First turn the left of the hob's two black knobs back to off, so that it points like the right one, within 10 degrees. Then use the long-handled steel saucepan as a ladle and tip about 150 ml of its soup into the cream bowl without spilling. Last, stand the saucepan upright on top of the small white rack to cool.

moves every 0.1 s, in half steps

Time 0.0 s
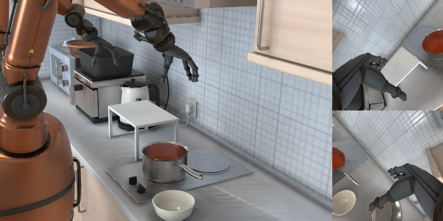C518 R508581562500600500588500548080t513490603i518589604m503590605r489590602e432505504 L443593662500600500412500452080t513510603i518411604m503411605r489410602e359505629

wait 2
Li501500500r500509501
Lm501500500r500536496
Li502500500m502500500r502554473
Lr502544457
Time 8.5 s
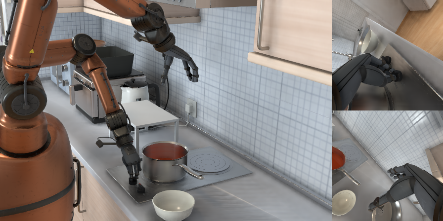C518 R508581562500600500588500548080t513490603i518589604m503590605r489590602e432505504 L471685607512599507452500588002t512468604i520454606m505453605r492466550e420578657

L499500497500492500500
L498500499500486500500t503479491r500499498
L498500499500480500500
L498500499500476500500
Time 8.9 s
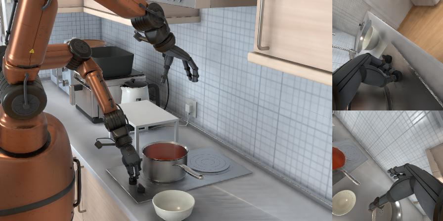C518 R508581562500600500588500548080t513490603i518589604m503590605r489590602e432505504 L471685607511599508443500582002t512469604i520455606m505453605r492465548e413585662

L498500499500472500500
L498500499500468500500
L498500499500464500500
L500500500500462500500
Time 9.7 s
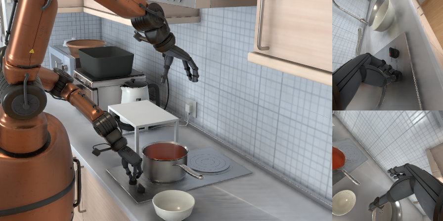C518 R508581562500600500588500548080t513490603i518589604m503590605r489590602e432505504 L471685607506599513410500544002t512469604i520455606m505453605r492465547e395614665

L498498499500462500500
L498498499500462500500
L497500501500462500500e506522483
L497500501500462500500e524498489
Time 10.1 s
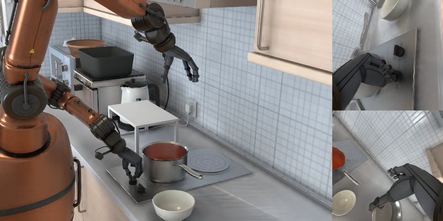C518 R508581562500600500588500548080t513490603i518589604m503590605r489590602e432505504 L471685607502599514401500517002t512469604i520455606m505453606r492465547e394622661

L497498501500462500500e536484492
L497498501500462500500e540482490
L497500501500462500500e544480488
L497500501502464501500e546478485
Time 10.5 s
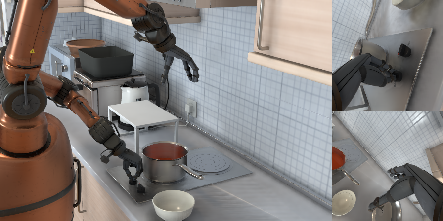C518 R508581562500600500588500548080t513490603i518589604m503590605r489590602e432505504 L472685607499599513401501488002t512469604i520454606m505453606r492465547e402618659

L497500501502464501500e543482482
L497500501500466500500e538486482
L497500501500470500500t504480492m499511494r500499500e533486483
L497500501501474503500e531484485
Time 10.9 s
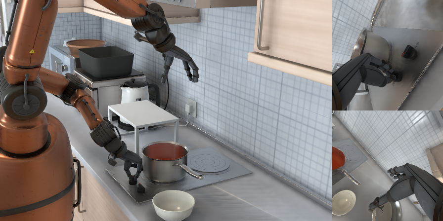C518 R508581562500600500588500548080t513490603i518589604m503590605r489590602e432505504 L472685607496599513407501464002t512468604i520454606m505453606r492465547e409615655

L497500501501478503500e526488486
L497500501500484500500e519490489
L497500501500488500500
R497498501 Le513488494
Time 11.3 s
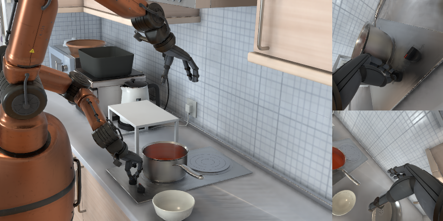C518 R508581562500600500588500548080t513490603i518589604m503590605r489590602e432505504 L472685607494599512412501452002t513469604i520454606m505453605r492464547e414613653

hold
hold
Lt502484494i498509496m500508496
Lt501495499i499503499m500503499
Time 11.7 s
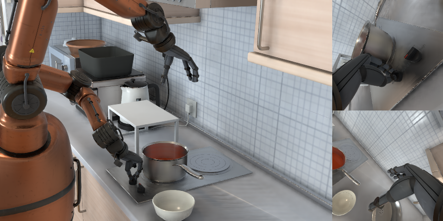C518 R508581562500600500588500548080t513490603i518589604m503590605r489590602e432505504 L472685607494599512413501451002t513469604i520454606m505453605r492464547e415612652

Lt500501500i500499500m500499500
Lt500503500i500497500m500497500
Lt500505500i500495500m500495500
L498500499500500500500t500511499i500488499m499489499r500501504
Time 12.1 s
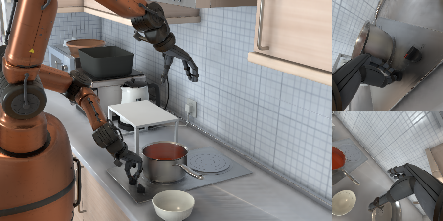C518 R508581562500600500588500548080t513490603i518589604m503590605r489590602e432505504 L471685607493599512413500451009t513472605i520450606m505450605r492464547e415612652

Lt500508500i500490499m500492500r500502505
Li500494499r500502506
Lt500501500i500499500r500501504
Li500501500r500500503
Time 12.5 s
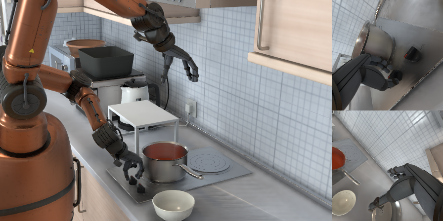C518 R508581562500600500588500548080t513490603i518589604m503590605r489590602e432505504 L471685607494599512413500451025t513480605i520441605m505442605r492466553e415612652

hold
Lm500501500
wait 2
Rt504502501i500502499
Rt528520501i501511495m500507499r500503499
Rt548546491i503519490m500518495r499510496
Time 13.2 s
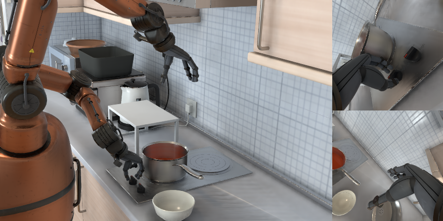C518 R508581562500600500588500548080t521494605i518591604m503591605r489591602e432505504 L471685607494599512413500451024t513479604i520442605m505443605r492466555e415612652

Rt545568474i504528480m500527490r497520490
Rt513575461m500526487r497523486
Rt487557467i502513488m500520486r497517488
Rt481531482i501505495r498512489
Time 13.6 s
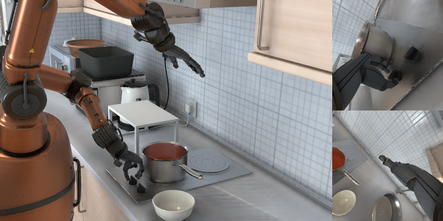C518 R508581562500600500588500548032t561575569i522617586m503623592r486615589e432505504 L471685607494599512413500451024t513479604i520442605m505443605r492466555e415612652

Rt491509494m501504496
Rt497501500i499486509m501493505r500500499
Rt501498502i498465512m501472513r501483510
Rt503496503i498457504m500454509r503462512
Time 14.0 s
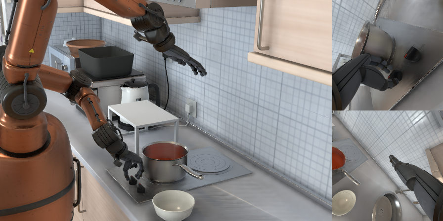C518 R508581562500600500588500548012t551584564i521602594m504616595r486615587e432505504 L471685607494599512413500451024t513479604i520442605m505443605r492466555e415612652

Rt504497502i499467496m500459500r503455504
Rm500475495r502467497
Ri500494497m500490497r501484495
Rt500499501i500497497m500494497r500493497
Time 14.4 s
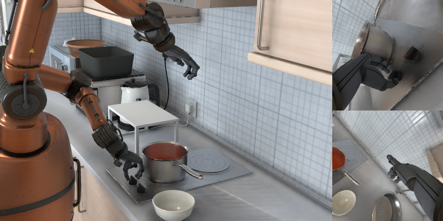C518 R508581562500600500588500548000t555581566i520570590m504574596r489569591e432505504 L471685607494599512413500451024t513479604i520442605m505443605r492466555e415612652

Rt500499501
Rr500498499
hold
hold
Re496498507
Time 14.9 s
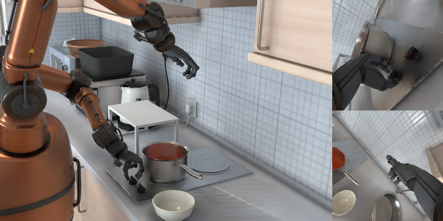C518 R508581562500600500588500548000t555580567i520568588m504570593r489566589e432505504 L471685607494599512413500451024t513479604i520442605m505443605r492466555e415612652

hold
hold
Re496498507
hold
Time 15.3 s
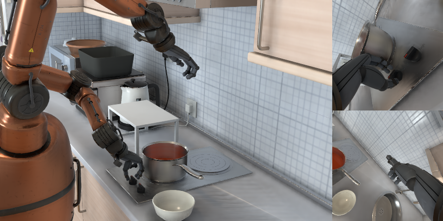C518 R508581562500600500588500548000t555580567i520568588m504570593r489566589e431504506 L471685607494599512413500451024t513479604i520442605m505443605r492466555e415612652

R499500502 L500498500
R502504501 L500494500e510484499
R501510506501500498500 L498490499e514474500
R502516511502498497500 L498484499e513472502
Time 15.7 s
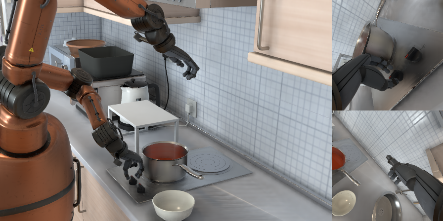C518 R508582563500600500588499548000t555580567i520568588m504570593r489566589e431504507 L471684607494599512413501451024t513479604i520442605m505443605r492466555e416609652

R505522515502498497500 L497476501500502500500e507474507
R507528519503498495500e511502527 L496468502500506500500
R506536523504498493500e514500538 L493460503497512501500
R507540529505496492500e515500546 L491456506497516501500
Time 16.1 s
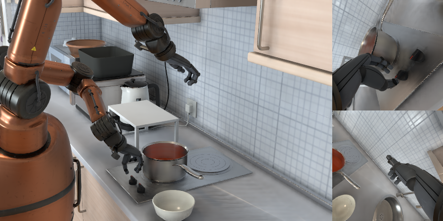C518 R510588567504600503587495549000t555580567i520568588m504570593r489566589e434504512 L470677607494599512410500455024t513479604i520442605m505443605r492466555e416603655

R511548531505496492500 L486452510497520501500
R514556533507496490500 L481448514497522501500
R515560536507496490500 L476446518497524501500
R514562538507496490500 L471448526497526501500
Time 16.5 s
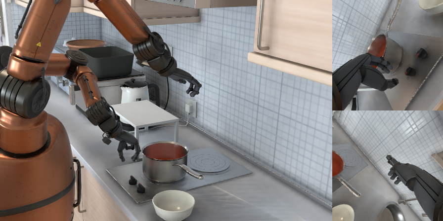C518 R513600575510599507585487552000t555580567i520568588m504570593r489566589e438506531 L467666610496599511404499471024t513479604i520442605m505443605r492466555e411592663

R513566535508496488500 L467448529494526501500
R514570530508496488500 L463448528494526501500
R512570529508496488500 L460452529497526501500
R509568530508496488500 L456458531497526501500e418456535
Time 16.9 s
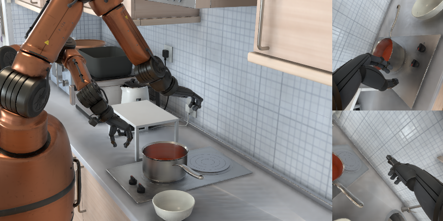C518 R516615582518597513582478553000t555580567i520568588m504570593r489566589e443516554 L459655617498600509400498490024t513479604i520442605m505443605r492466555e397578672

R508570532508496488500 L454464534496526499500e408456531
R511574531508496488500 L452466538496526499500e409438522
R512574529508494488500 L453468539497526501500e418428509
R511572527508496488500 L454468537496526502500
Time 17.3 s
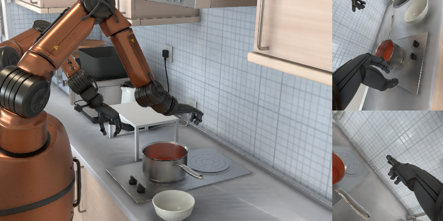C518 R519631589526595519577468555000t555580567i520568588m504570593r489566589e450531569 L449648625499600507401499510024t513479604i520442605m505443605r492466555e378566676

R507574522507496490500e525582550 L454472537494526501500
R505574518507496490500e526586541 L455472540496526499500
R502576518509496489500e524586533 L454476541497524501500
R502574518508496488500e521586526 L457480541496524502500
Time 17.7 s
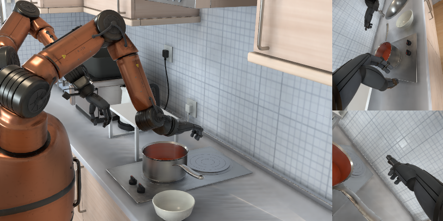C518 R520647594532591525573459555000t555580567i520568588m504570593r489566589e455549578 L439642633500600504404499529024t513479604i520442605m505443605r492466555e364548672

R505568515505496492500e520580518 L459482538494524501500
R505560510504496493500e517568511 L465482532496522499500
R501552506503498495500e513558506 L468486527497518501500
R499544504e509548504 L471490522497514501500
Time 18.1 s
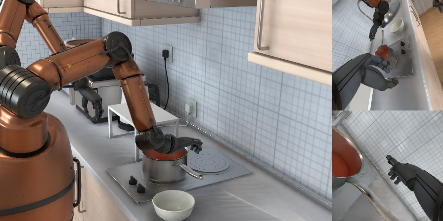C518 R521661596536588529569453555000t555580567i520568588m504570593r489566589e459564581 L431638640500600502410499545024t513479604i520442605m505443605r492466555e365531662

R499534504e505534503 L476492518497512501500
R499526504 L480494516500510500500
R499520502 L485496512500508500500
R497514501 L488496507
